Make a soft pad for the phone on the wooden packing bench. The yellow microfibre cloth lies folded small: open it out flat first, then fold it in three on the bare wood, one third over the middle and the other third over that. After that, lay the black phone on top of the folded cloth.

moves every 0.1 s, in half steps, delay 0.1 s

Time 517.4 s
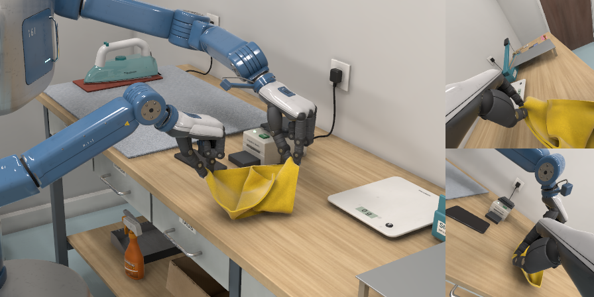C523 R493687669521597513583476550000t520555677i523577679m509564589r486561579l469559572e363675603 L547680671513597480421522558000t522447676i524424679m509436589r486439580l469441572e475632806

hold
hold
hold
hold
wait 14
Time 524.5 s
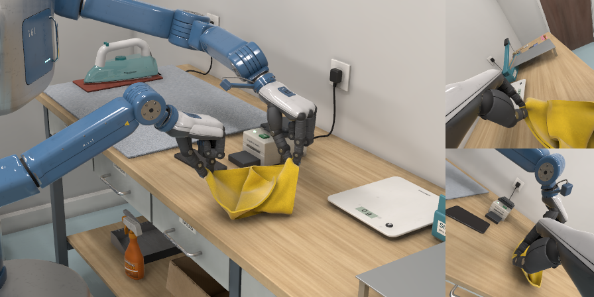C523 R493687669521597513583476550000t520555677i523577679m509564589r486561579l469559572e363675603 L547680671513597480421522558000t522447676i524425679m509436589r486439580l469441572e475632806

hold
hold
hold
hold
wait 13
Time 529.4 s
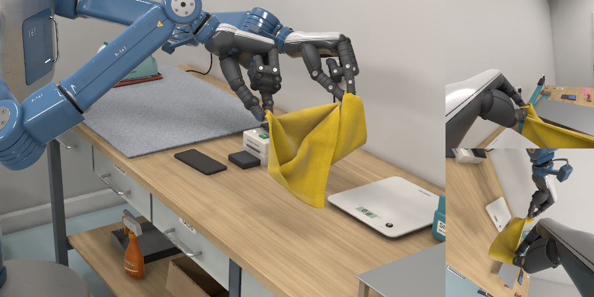C523 R523628613534579449583500555000t520555677i523577679m509564589r486561579l469559572e392637596 L572627645539571441415552506000t522447676i524425679m509436589r486439580l469441572e472623783

hold
hold
hold
hold
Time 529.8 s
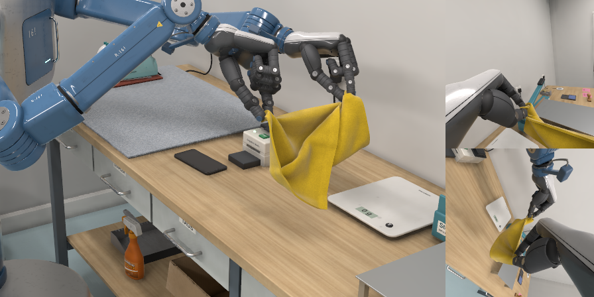C523 R523628613534579449583500555000t520555677i523577679m509564589r486561579l469559572e392637596 L571627645539571441415552506000t522447676i524425679m509436589r486439580l469441572e472623783

hold
hold
hold
hold
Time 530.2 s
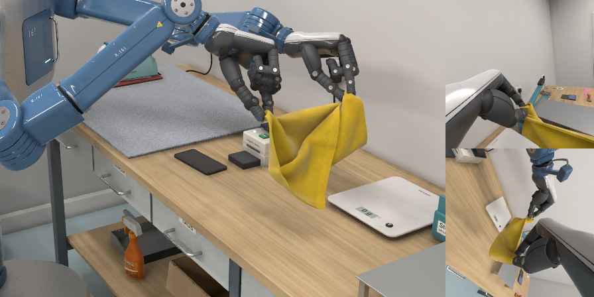C523 R523628613534579449583500555000t520555677i523577679m509564589r486561579l469559572e392637596 L572627645539571441415552506000t522447676i524425679m509436589r486439580l469441572e472623783

hold
hold
hold
hold
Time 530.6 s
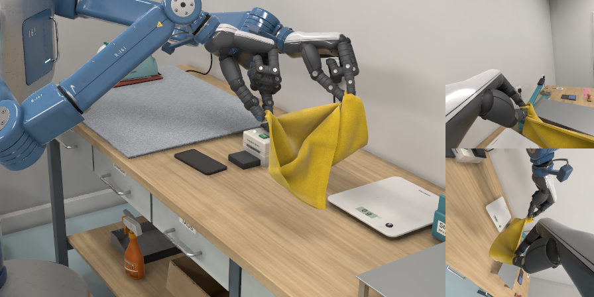C523 R523628613534579449583500555000t520555677i523577679m509564589r486561579l469559572e392637596 L572627645539571441415552506000t522447676i524425679m509436589r486439580l469441572e472623783

hold
hold
hold
hold
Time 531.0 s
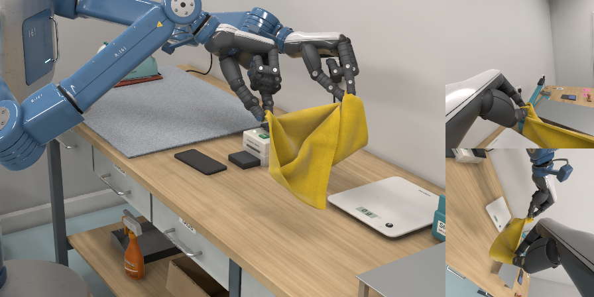C523 R523628613534579449583500555000t520555677i523577679m509564589r486561579l469559572e392637596 L572627645539571441415552506000t522447676i524425679m509436589r486439580l469441572e472623783

hold
hold
hold
hold
hold
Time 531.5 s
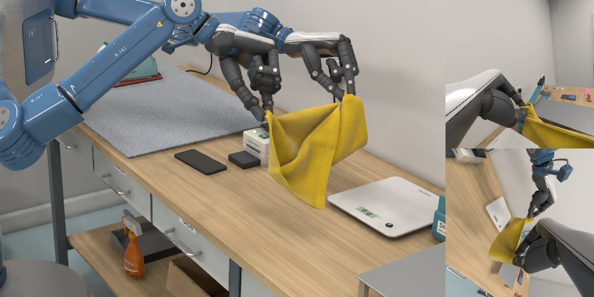C523 R523628613534579449583500555000t520555677i523577679m509564589r486561579l469559572e392637596 L572627645539571441415552506000t522447676i524425679m509436589r486439580l469441572e472623783

hold
hold
hold
hold
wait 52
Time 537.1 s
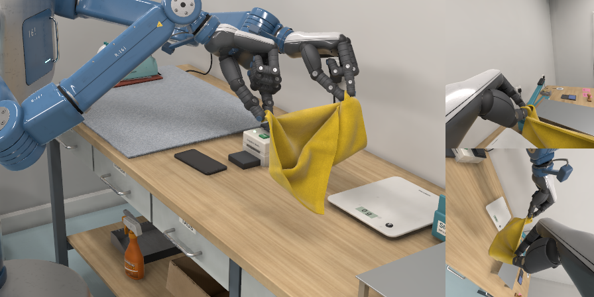C523 R523628613534579449583500555000t520555677i523577679m509564589r486561579l469559572e392637596 L572627645539571441415552506000t522447676i524425679m509436589r486439580l469441572e472623783

hold
hold
hold
hold
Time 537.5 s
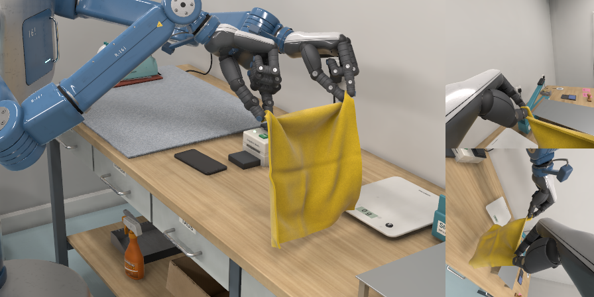C523 R523628613534579449583500555000t520555677i523577679m509564589r486561579l469559572e392637596 L572627645539571441415552506000t522447676i524425679m509436589r486439580l469441572e472623783

hold
hold
hold
hold
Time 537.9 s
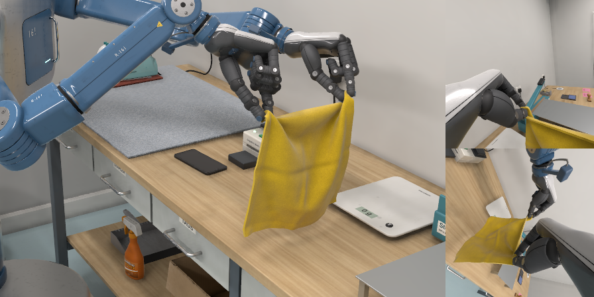C523 R523628613534579449583500555000t520555677i523577679m509564589r486561579l469559572e392637596 L572627645539571441415552506000t522447676i525425679m509436589r486439580l469441572e472623783

hold
hold
hold
hold
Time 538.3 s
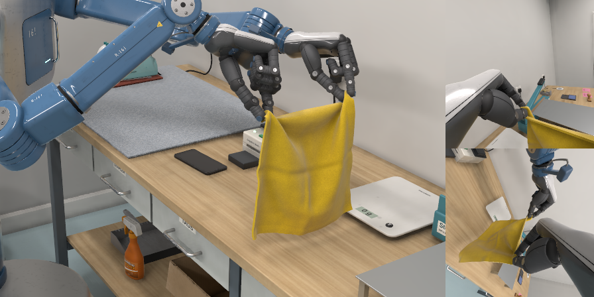C523 R523628613534579449583500555000t520555677i523577679m509564589r486561579l469559572e392637596 L572627645539571441415552506000t522447676i525425679m509436589r486439580l469441572e472623783

hold
hold
hold
hold
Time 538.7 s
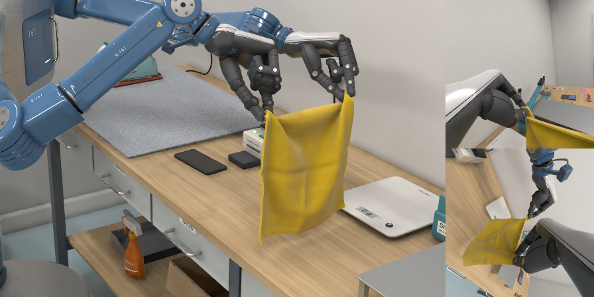C523 R523628613534579449583500555000t520555677i523577679m509564589r486561579l469559572e392637596 L572627645539571441415552506000t522448676i525425679m509436589r486439580l469441572e472623783

hold
hold
hold
hold
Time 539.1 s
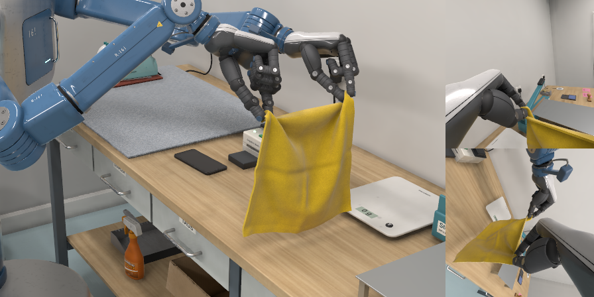C523 R523628613534579449583500555000t520555677i523577679m509564589r486561579l469559572e392637596 L572627645539571441415552506000t522448676i525425679m509436589r486439580l469441572e472623783

hold
hold
hold
hold
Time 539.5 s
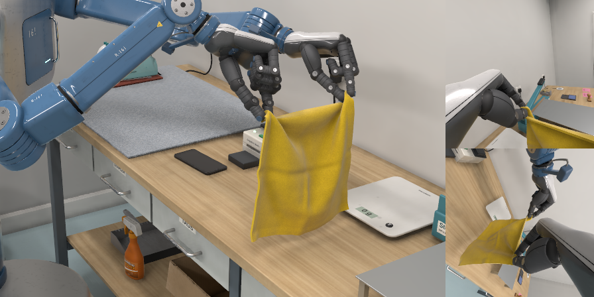C523 R523628613534579449583500555000t520555677i523577679m509564589r486561579l469559572e392637596 L572627645539571441415552506000t522448676i525425679m509436589r486439580l469441572e472623783

hold
hold
hold
hold
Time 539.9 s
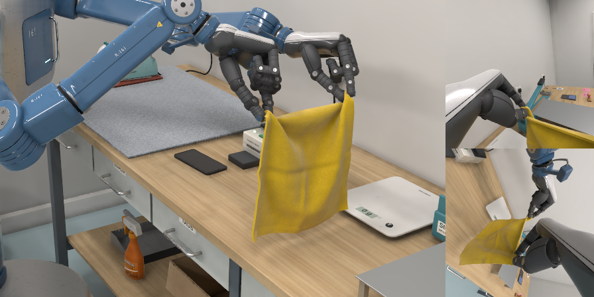C523 R523628613534579449583500555000t520555677i523577679m509564589r486561579l469559572e392637596 L572627645539571441415552506000t522448676i525425679m509436589r486439580l469441572e472623783

hold
hold
hold
hold
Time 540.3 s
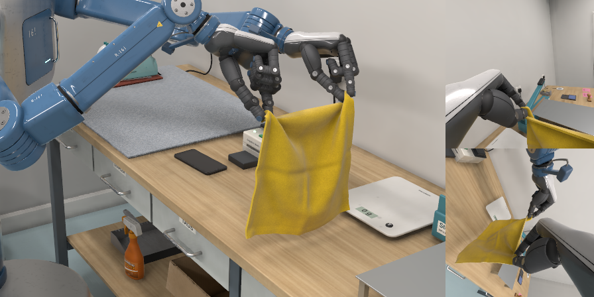C523 R523628613534579449583500555000t520555677i523577679m509564589r486561579l469559572e392637596 L572627645539571441415552506000t522448677i525425679m509436589r486439580l469441572e472623783

hold
hold
hold
hold
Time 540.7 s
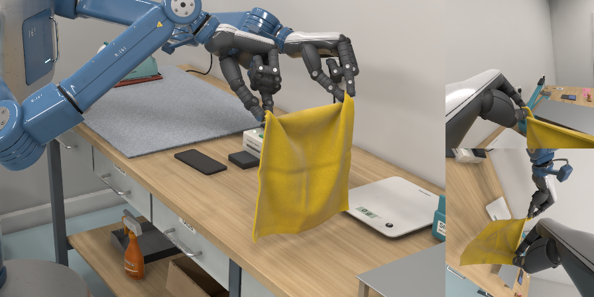C523 R523628613534579449583500555000t520555677i523577679m509564589r486561579l469559572e392637596 L572627645539571441415552506000t522448677i525425679m509436589r486439580l469441572e472623783

hold
hold
hold
hold
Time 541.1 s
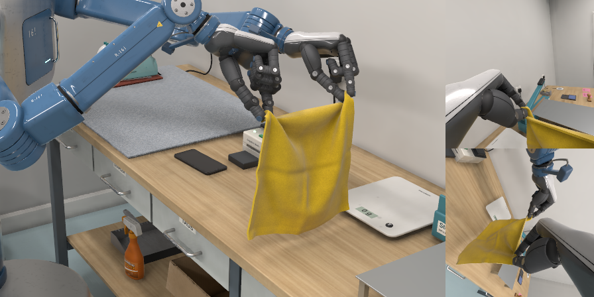C523 R523628613534579449583500555000t520555677i523577679m509564589r486561579l469559572e392637596 L572627645539571441415552506000t522448676i525425679m509436589r486439580l469441572e472623783

hold
hold
hold
hold
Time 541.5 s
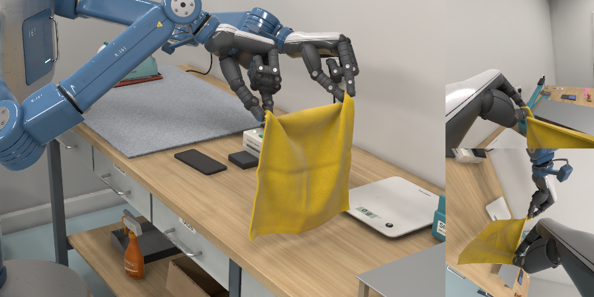C523 R523628613534579449583500555000t520555677i523577679m509564589r486561579l469559572e392637596 L572627645539571441415552506000t522448676i525425679m509436589r486439580l469441572e472623783

hold
hold
hold
hold
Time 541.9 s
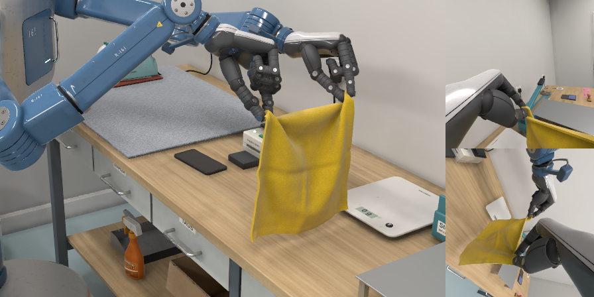C523 R523628613534579449583500555000t520555677i523577679m509564589r486561579l469559572e392637596 L572627645539571441415552506000t522448676i525425679m509436589r486439580l469441572e472623783

hold
hold
hold
hold
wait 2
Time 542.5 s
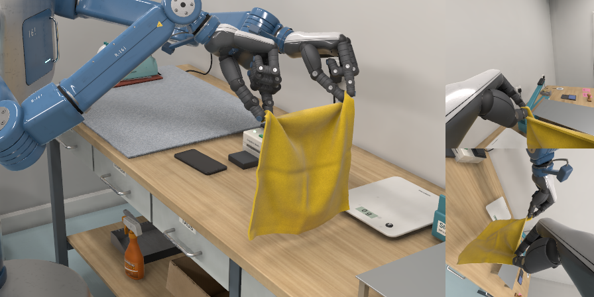C523 R523628613534579449583500555000t520555677i523577679m509564589r486561579l469559572e392637596 L572627645539571441415552506000t522448677i525425679m509436589r486439580l469441572e472623783

hold
hold
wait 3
R491496512509498504500 L491496512507500500500
R483494522520496507500 L483494522517500502500
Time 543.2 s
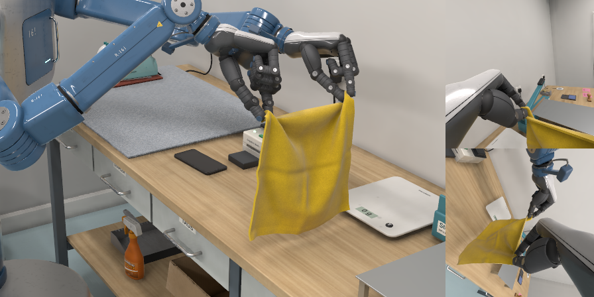C523 R523628613534579449583500555000t520555677i523577679m509564589r486561579l469559572e392637596 L571628645539571441415552506000t522448677i525425679m509436589r486439580l469441572e472623783

R474492534536494509500 L472492535531500501500
R468492540547492512500 L464494542540500502500
R467494543553490515500 L460494547546502503500i505532486
R468498544554490517500 L460494547547502505500e504438500
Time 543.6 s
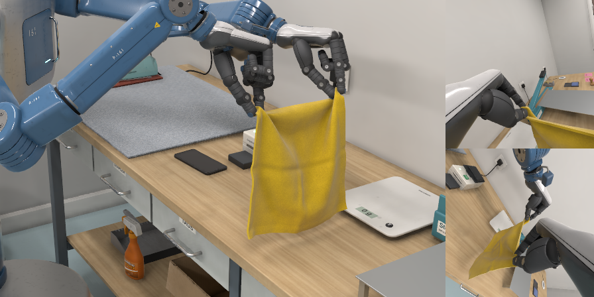C523 R518627621530591473581490558000t520555677i523577679m509564589r486561579l469559572e392638596 L566628653539582458415549516000t522448677i524426679m509436589r486439580l469441572e474618787

R468500544554490517500 L462496546547502505500
R467500547551490516500 L462496546547500505500t503468488i506532486
R466502545551490516500 L460498547548500507500
R466502545554490517500 L460496547548502507500
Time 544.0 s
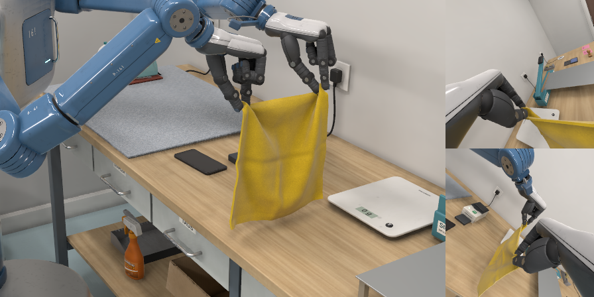C523 R511628631521597509578478558000t520555677i523577679m509564589r486561579l469559572e392642598 L559628663538591484414541531000t522449677i524428678m509436589r486439580l469441572e475608789

R468504544554490517500 L459498545548502507500t503466487i506532485
R471504545551490516500 L460498542547500505500
R476504538543492514500 L467500535540500504500
R481502530534494510500 L475500529530500503500
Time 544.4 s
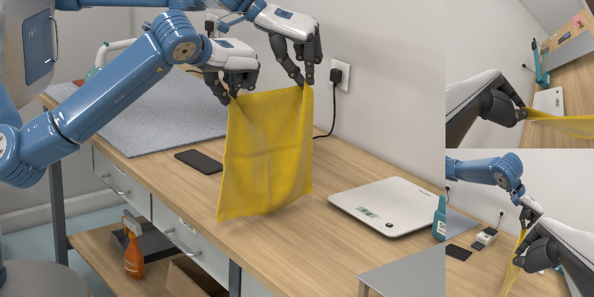C523 R504629641510589544577466553000t520555677i523577679m509564589r486561579l469559572e391650601 L551629673535593513413527542000t522449677i524427678m509436589r486439580l469441572e474600788

R488500519520496507500
L493496509
L498496504503500501500
hold
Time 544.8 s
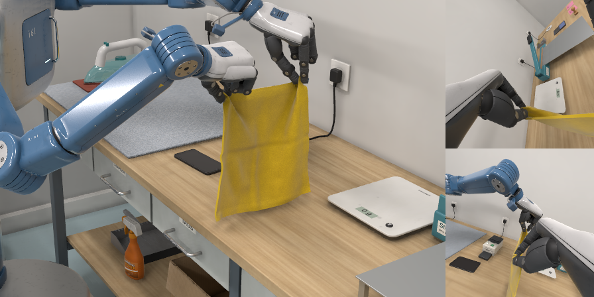C523 R502629645505584554577462551000t520555677i523577679m509564589r486561579l469559572e390655603 L549629676534591522413522544000t522449677i524427678m509436589r486439580l469441572e474597786

L497498502501500502500
hold
hold
hold
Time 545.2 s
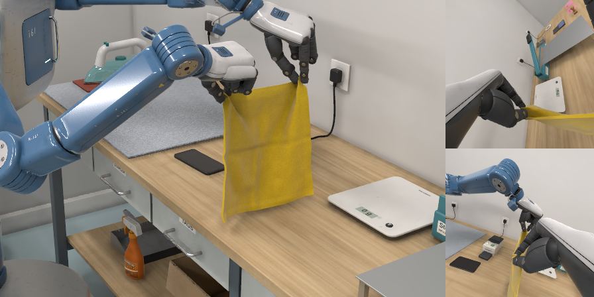C523 R502629645505584554577462551000t520555677i523577679m509564589r486561579l469559572e391655603 L549629676534591522413521544000t522449677i524427678m509436589r486439580l469441572e473597785

hold
hold
hold
hold
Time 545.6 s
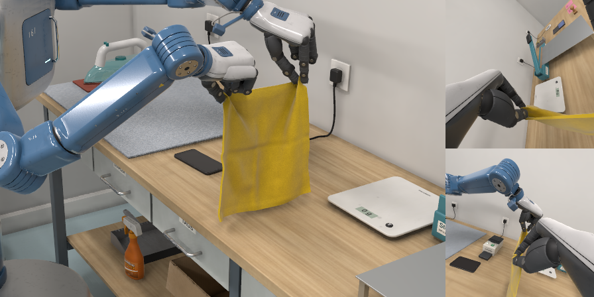C523 R502629645505584554577462551000t520555677i523577679m509564589r486561579l469559572e391655603 L549629676534591522413521544000t522449677i524427678m509436589r486439580l469441572e473597785

hold
hold
hold
hold
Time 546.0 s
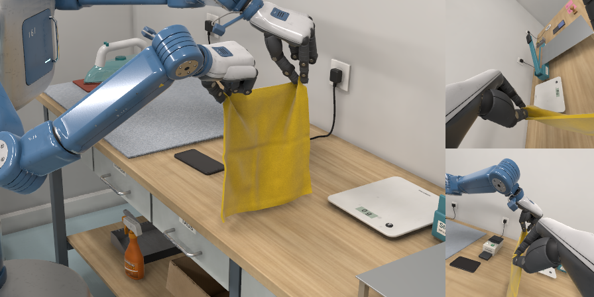C523 R502629645505584554577462551000t520555677i523577679m509564589r486561579l469559572e391655603 L549629676534591522413521544000t522449677i524427678m509436589r486439580l469441572e473597785

hold
hold
hold
hold
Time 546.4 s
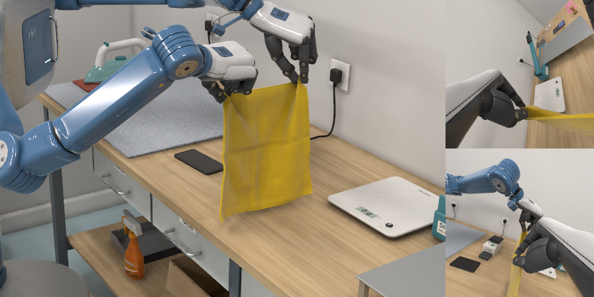C523 R502629645505584554577462551000t520555677i523577679m509564589r486561579l469559572e391655603 L549629676534591522413521544000t522449677i524427678m509436589r486439580l469441572e473597785

hold
hold
hold
hold
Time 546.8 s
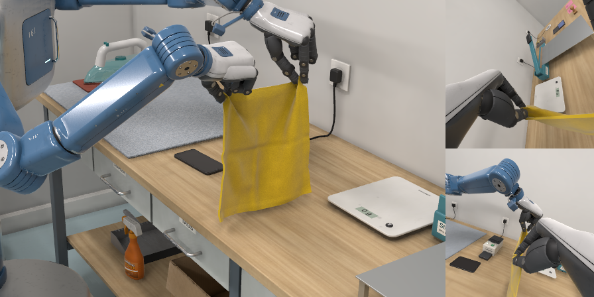C523 R502629645505584554577462551000t520555677i523577679m509564589r486561579l469559572e391655603 L549629676534591522413521544000t522449677i524427678m509436589r486439580l469441572e473597785

hold
hold
hold
hold
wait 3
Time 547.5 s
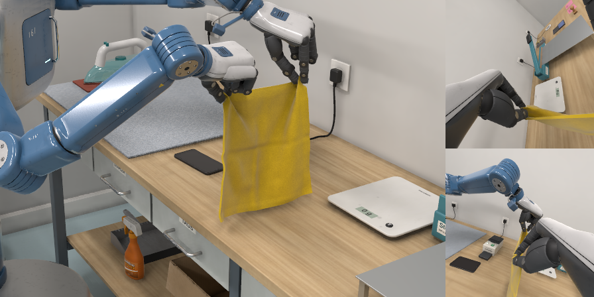C523 R502629645505584554577462551000t520555677i523577679m509564589r486561579l469559572e391655603 L549629676534591522413521544000t522449677i524427678m509436589r486439580l469441572e473597785

hold
hold
hold
hold
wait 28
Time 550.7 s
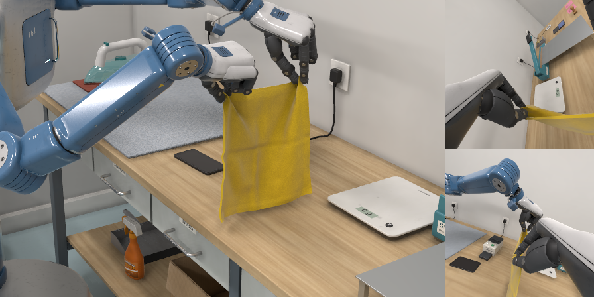C523 R502629645505584554577462551000t520555677i523577679m509564589r486561579l469559572e391655603 L549629676534591522413521544000t522449677i524427678m509436589r486439580l469441572e473597785

hold
hold
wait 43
R504496491495502499500 L503496494492502498500e499502491
R512494477489502497500 L512494481484506496500
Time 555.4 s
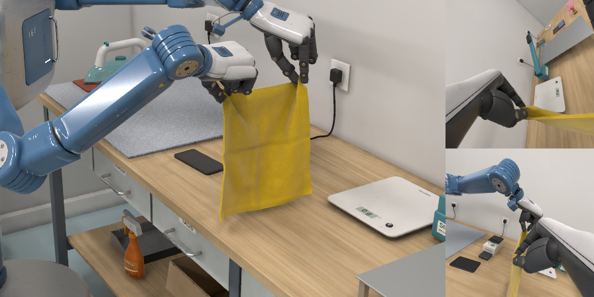C523 R502629645505584554577462551000t520555677i523577679m509564589r486561579l469559572e391655603 L549629676534591522413521544000t522449677i524427678m509436589r486439580l469441572e473597785

R522490462484504496500 L522492466475510494500
R527490452478506494500 L529492455468512493500
R530488445475508494500 L532494448465512493500
R531488442474508492500 L534492447463512492500
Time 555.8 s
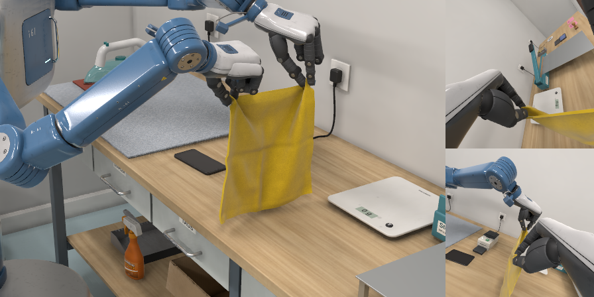C523 R508628635509590543578467553000t520555677i523577679m509564589r486561579l469559572e394648601 L554628667538593504417532545000t522449677i524427678m509436589r486439580l469441572e474601786

R532488444474508492500 L532492448462512490500
R532488444474508492500 L533492450461512488500
R530488445474508492500 L532494448461514488500e497542488
R529490446474508492500 L532496448460514491500
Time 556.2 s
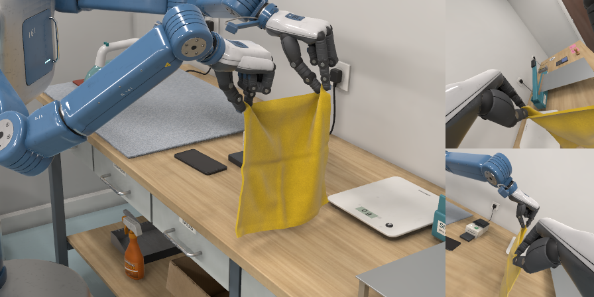C523 R514627624514594530579471554000t520555677i523577679m509564589r486561579l469559572e396642600 L561627656541589482421545543000t522449677i524427678m509436589r486439580l469441572e474607785

R527496452473508493500 L531502454460514491500
R524508458475508494500 L526512461462512490500
R516528472480506493500 L520532474471508494500
R507550484485504495500 L510552485478504499500e492542486
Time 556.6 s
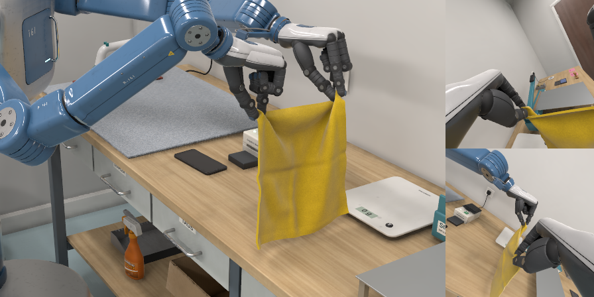C523 R521628611519597511581478554000t520555677i523577679m509564589r486561579l469559572e397636600 L568628643542579455428559536000t522448677i524427678m509436589r486439580l469441572e473618783

R495572503 L498570504488498503500e497532502
R484580521496502498500 L487580521497496506500e499534514
R476584538 L477580537502496511500e501540525
R469578546502500499500 L472578542505494513500
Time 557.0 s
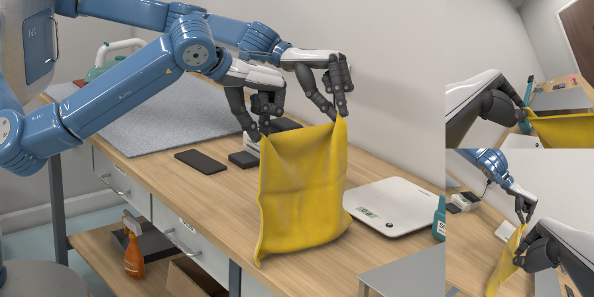C523 R521640611521598506582479554000t520555677i523577679m509564589r486561579l469559572e392643599 L568640643541577451426559532000t522448677i524427678m509436589r486439580l469441572e473622786

R464574554 L466572553508490518500
R458570559504500500500 L462568557514488524500
R455566566506498499500 L459562564516488528500
R453562570506498499500 L457560565516488528500e504506526
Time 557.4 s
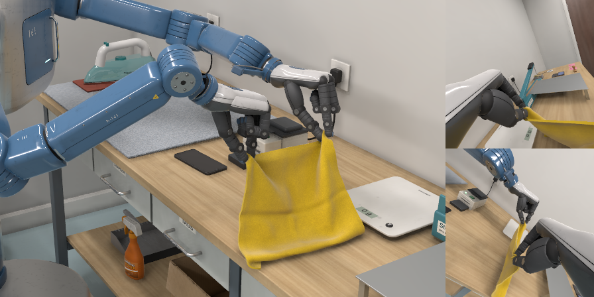C523 R514656621522597507582478553000t520555677i523577679m509564589r486561579l469559572e381654598 L562656653534583457418549529000t522449677i524427678m509436589r486439580l469441572e474630794

R453564567506498499500 L458562567516486528500e503504521
R455566566506498499500 L461562564518486527500e502502515
R460562558506498499500 L464558556519488524500
R465554551 L468554549517488518500
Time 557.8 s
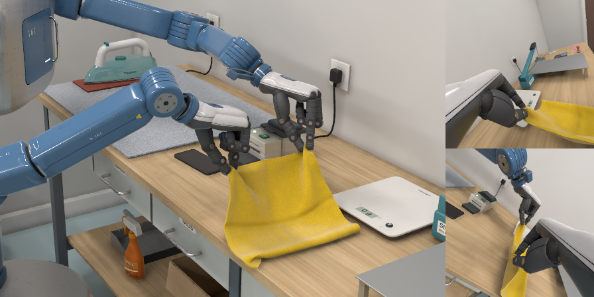C523 R504671636524596511580474553000t520555677i523577679m509564589r486561579l469559572e367666598 L552671668521593469407529524000t522449677i524427678m509436589r486439580l469441572e475633803

R469552546504500500500 L470552543516488516500
R469552546504498500500 L472552542515488514500
R470554543506498499500 L473552541515488514500e498506492
R469554542 L473552541515486514500
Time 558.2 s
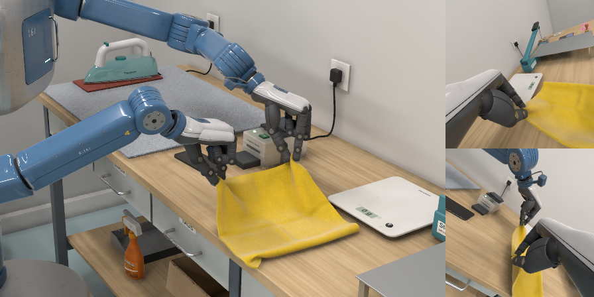C523 R499681644525596513580472553000t520555677i523577679m509564589r486561579l469559572e361671599 L547681676515596479404519519000t522449677i524427678m509436589r486439580l469441572e474635804

R470556543504500500500 L473552541515486514500
R472552542504498500500 L473552541514488512500
R476544535 L478542534512490512500
R482530525502500499500 L485530525510492508500
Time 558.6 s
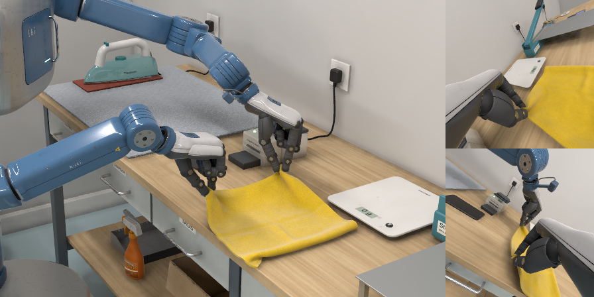C523 R493694653525595517579470553000t520555677i523577679m509564589r486561579l469559572e352677602 L541694685508599489401509510000t522449677i524427678m509436589r486439580l469441572e473639806

R489514516502500499500 L492512514
L495504508
L498496504501500502500
hold
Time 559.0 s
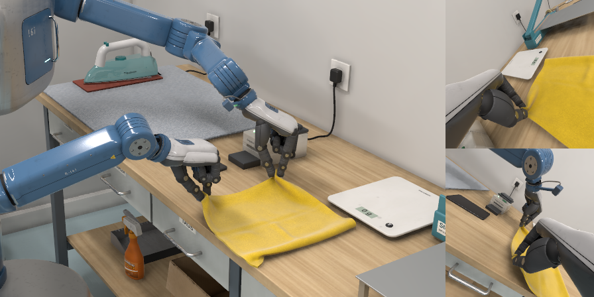C523 R491697656526595517579469552000t520555677i523577679m509564589r486561579l469559572e351679603 L539697688506600492401506508000t522449677i524427678m509436589r486439580l469441572e473639805

hold
hold
hold
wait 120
R494502510497500502500 L494502510502504499500
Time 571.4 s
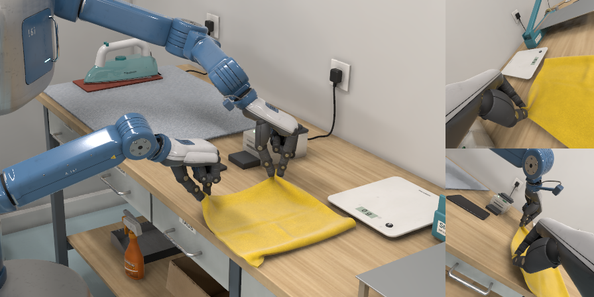C523 R491697656526595517579469552000t520555677i523577679m509564589r486561579l469559572e351679603 L539697688505600492400505508000t522449677i524427678m509436589r486439580l469441572e473639805

R491508519494500506500 L490508518503510501500
R486512531491500512500 L482514529504516502500
R483514538490500515500 L479516535505520504500e503500540
R480516542489500516500 L477518539506522503500
